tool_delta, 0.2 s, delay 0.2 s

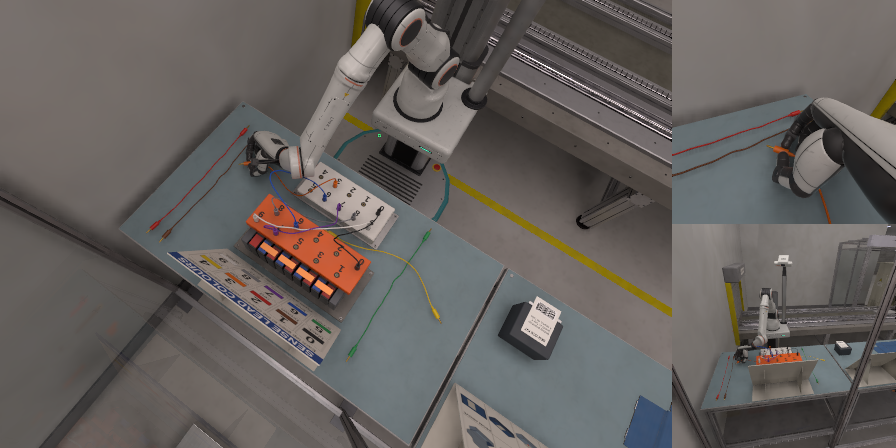R -228 1102 614, -53 84 -10, -22 -2 98, 0, tips 24 51 154, 26 79 156, 9 62 96, -14 57 86, -30 57 77. Base. Camera 1113, 5 94 35, 100 -5 0

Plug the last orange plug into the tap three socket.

R522498425491494467501t501502499i500498499m500501497r499503497l500501498 B500500500
